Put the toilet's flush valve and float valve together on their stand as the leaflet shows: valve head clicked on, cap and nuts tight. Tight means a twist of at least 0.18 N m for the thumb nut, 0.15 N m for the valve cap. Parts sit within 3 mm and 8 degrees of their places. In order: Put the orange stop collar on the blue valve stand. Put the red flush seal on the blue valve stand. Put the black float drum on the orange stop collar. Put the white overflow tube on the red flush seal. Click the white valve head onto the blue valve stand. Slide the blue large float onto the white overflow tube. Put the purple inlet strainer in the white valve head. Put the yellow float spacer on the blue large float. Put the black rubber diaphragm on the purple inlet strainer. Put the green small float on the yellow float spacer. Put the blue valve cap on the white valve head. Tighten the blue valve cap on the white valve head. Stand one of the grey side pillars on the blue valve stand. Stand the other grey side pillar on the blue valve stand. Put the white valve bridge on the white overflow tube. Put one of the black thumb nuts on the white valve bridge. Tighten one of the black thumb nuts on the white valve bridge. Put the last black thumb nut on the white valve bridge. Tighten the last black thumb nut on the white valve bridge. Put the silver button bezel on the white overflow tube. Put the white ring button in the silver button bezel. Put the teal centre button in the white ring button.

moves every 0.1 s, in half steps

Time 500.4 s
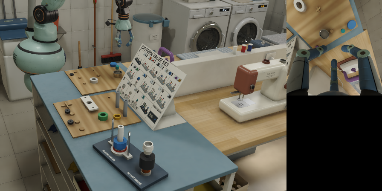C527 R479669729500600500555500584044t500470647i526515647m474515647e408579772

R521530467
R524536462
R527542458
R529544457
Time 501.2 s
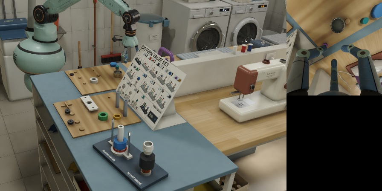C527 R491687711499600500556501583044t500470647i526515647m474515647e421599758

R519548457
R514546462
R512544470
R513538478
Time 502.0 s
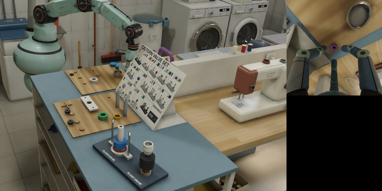C527 R495702701500600500556501583044t500470647i526515647m474515647e427617749

R505506497
R502504498
hold
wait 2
R500502502t500501500i499500500m501500500
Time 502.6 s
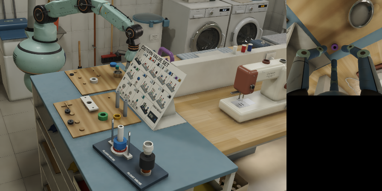C527 R496703700500600499556501583044t500470647i526515647m474515647e427619749

R500506502i498499500
R502510500t500504499i494496498m506497498
R502514500t500502500i498499500m502499500
R502520500t500504499i495497498m505497499
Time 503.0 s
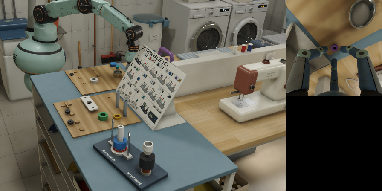C527 R496705700500600499556501583037t500473646i522513646m477513646e427619749

R500522500t500499501i501501501m499501501
R500522500t500503499i496498499m503498499
R500522500t500500501i502501501m499501501
R500518500
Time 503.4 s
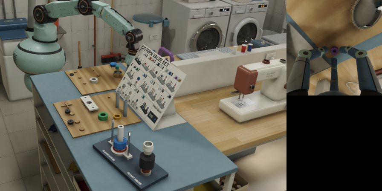C527 R496709700500600499556501583034t500474646i521512646m478512646e428622748

R502514500
R500510502
R500506502
R500502500
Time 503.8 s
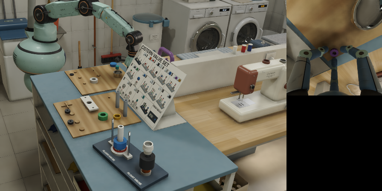C527 R496712701500600499556501583037t500474647i523513647m477513647e428623748

hold
hold
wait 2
R500502500
R502504500
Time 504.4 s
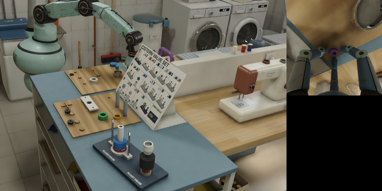C527 R496712701500600499556501583037t500474647i523513647m477513647e429623748

hold
R500502500
R500504500
Rm499500500
R500500500t500500499
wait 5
R498500502
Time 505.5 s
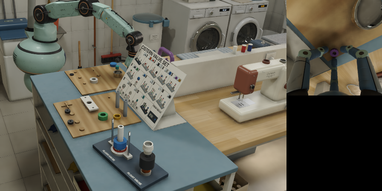C527 R496712701500600499556501583037t500474646i523513647m477513647e429623748

R498502502t500504501i496498500m504498500
R498502502
Rt500504500i495497500m505498500
Rt500506500i495497500m505498500
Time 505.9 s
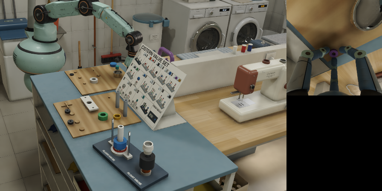C527 R496712701500600500556500583029t500478647i520512647m480511647e428622748

Rt500506500i495497500m505497500
Rt500505500i495497500m505497500
Rt500500499i494496499m501499499
Rt500500499i495497499m500499499
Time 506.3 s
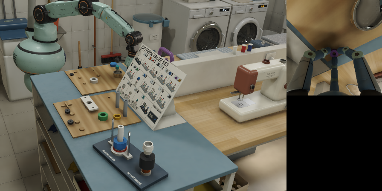C527 R496712701500600500556500583022t500482647i516509647m483511647e428622748

Rt500503499i498499499m503497499
R500502498t500507498i495497497m508495497
Rt500509497i492495496m511494496
Rm510493495
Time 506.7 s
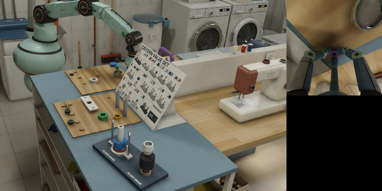C527 R496712701500600499556500583020t500483647i514508646m483511647e428623748

hold
hold
R500498500m509493496
R500494500
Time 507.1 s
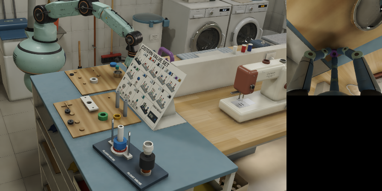C527 R496712701500600499556501583019t500483647i514508646m483511647e428622748

R502490500t500506498i494497497m508494497
R502488500t500505498i495497498m506495497
R500488500m507494497
R498486500
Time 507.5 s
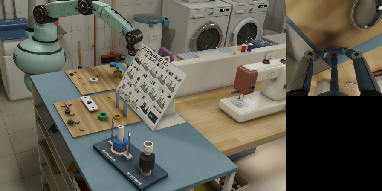C527 R496710701500600499556501583020t500482647i514508647m483510647e428622749

R498482500
R500480498
R500482500
R497482504
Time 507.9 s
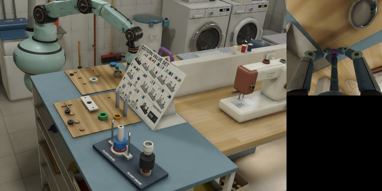C527 R496706701500600499556501583020t500482647i514508647m483510647e428620749

R496474507
R496462509
R491452516
R487444522
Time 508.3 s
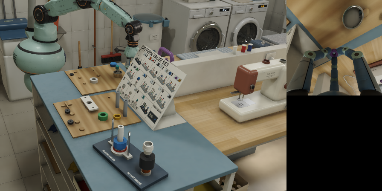C527 R494698703500600499556501583020t500482647i514508647m483510647e426613751

R484440529
R483438533
R482436537
R482438541
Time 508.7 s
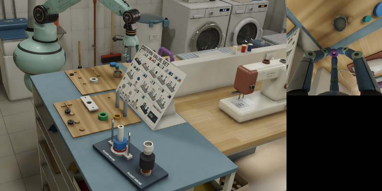C527 R490683711500600499556501583020t500482647i514508647m483510647e421600757

R482440539
R483444533t500507497i494497497m508494496
R486450530
R487458524
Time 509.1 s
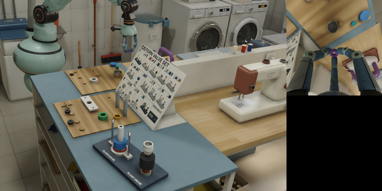C527 R487671719500600499556501583020t500483647i514508646m483510647e416590764

R490470518m508493496
R491476513
R495486507502500500500
R495492503
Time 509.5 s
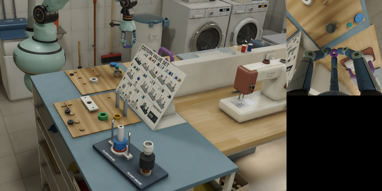C527 R485667721500600500556500583020t500482647i514508646m483510647e414586766

hold
hold
hold
B498500500
Ri495497498m508494496 B491500500
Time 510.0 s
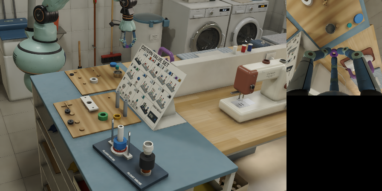C527 R485667721500600500556500583020t500482647i514508646m483510647e413586766

B482499500
B472499499
B463499499
B455499499
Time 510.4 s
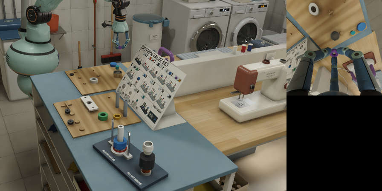C527 R473667714500600500556500583020t500483647i514508647m483510647e403586760

B449499499
Rm509493495 B443499499
B437498499
B433498499
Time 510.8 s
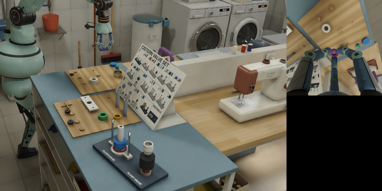C527 R450667702500600500556500583020t500482647i515508647m483510647e381586749

Rt499507497 B431498499
Rt499507497 B432498498
B434498498
B435498499
